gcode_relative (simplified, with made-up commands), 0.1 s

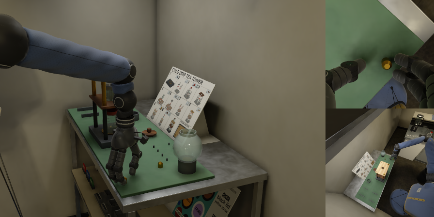R 647 -471 39, -1 -2 -100, -72 -70 2, 49, tips 0 -36 176, 15 35 178, -15 35 178. Base. Camera 482 -1605 643, 24 92 -31, 97 -25 1

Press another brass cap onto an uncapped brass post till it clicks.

G91 G1 X-1.6 Y-1.6 Z-0.3 A0.0 B0.2 C0.0 S40.1
